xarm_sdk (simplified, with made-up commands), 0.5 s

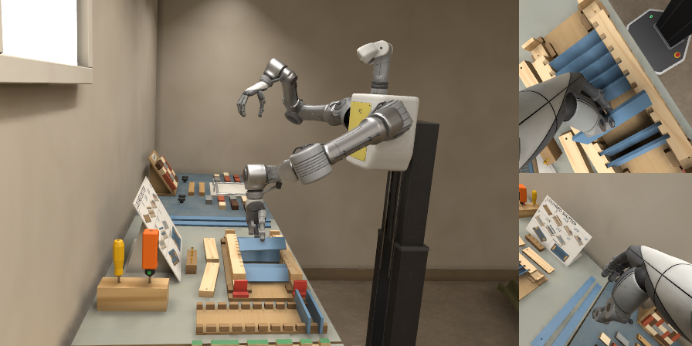R 503 -324 1366, 0 1 -100, 98 21 0, 62, tips 12 12 134, 25 90 136, 6 89 136, -11 90 131. L 502 166 951, -7 71 -70, 0 71 71, 3, tips 17 -40 134, 25 -60 136, 7 -60 135, -11 -46 60. Base. Camera 748 1664 1475, -14 -97 -18, -99 14 6
right.set_servo_cartesian([502.9, -323.8, 1365.6, 179.9, -0.3, 101.9])
right.set_gripper_position(504)
right.move_thumb(12.2, 11.8, 134.0)
right.move_index(24.9, 89.7, 135.7)
right.move_middle(6.4, 89.3, 135.7)
right.move_ring(-11.2, 90.2, 131.3)
left.set_servo_cartesian([501.6, 165.8, 950.6, 134.9, -3.1, -177.2])
left.set_gripper_position(26)
left.move_thumb(16.8, -40.2, 134.5)
left.move_index(25.5, -59.6, 135.7)
left.move_middle(6.9, -59.5, 135.4)
left.move_ring(-10.7, -46.4, 60.0)
base.move(0.0, 0.0, 0.0)

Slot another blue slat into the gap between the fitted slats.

right.set_servo_cartesian([502.8, -323.7, 1365.6, 179.9, -0.2, 101.9])
right.set_gripper_position(506)
right.move_thumb(11.9, 11.9, 134.0)
right.move_index(24.9, 89.6, 135.7)
right.move_ring(-11.2, 90.1, 131.2)
left.set_servo_cartesian([501.3, 168.8, 944.8, 135.3, -3.0, -177.5])
left.set_gripper_position(0)
left.move_thumb(18.1, -53.5, 129.8)
left.move_index(23.9, -52.2, 133.0)
left.move_middle(6.2, -53.5, 132.6)
left.move_ring(-10.6, -46.1, 60.2)
